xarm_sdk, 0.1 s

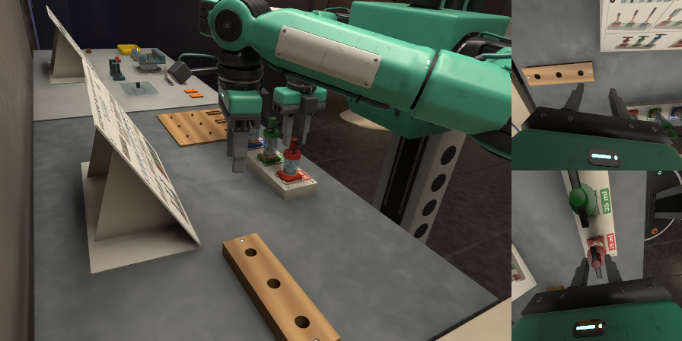R 426 39 125, 0 0 -100, -100 3 0, 31. L 646 179 185, 0 0 -100, -26 -96 0, 49. Base. Camera 888 658 453, -45 -76 -48, -88 47 7
right.set_servo_cartesian([425.6, 38.5, 125.3, -179.8, -0.1, -91.5])
right.set_gripper_position(240)
left.set_servo_cartesian([646.2, 179.0, 184.8, 180.0, -0.1, -15.3])
left.set_gripper_position(378)
base.move(0.0, 0.0, 0.0)

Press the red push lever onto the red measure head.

right.set_servo_cartesian([425.2, 30.3, 158.5, -179.8, -0.1, -91.5])
left.set_servo_cartesian([646.1, 179.0, 184.7, 180.0, -0.1, -15.3])
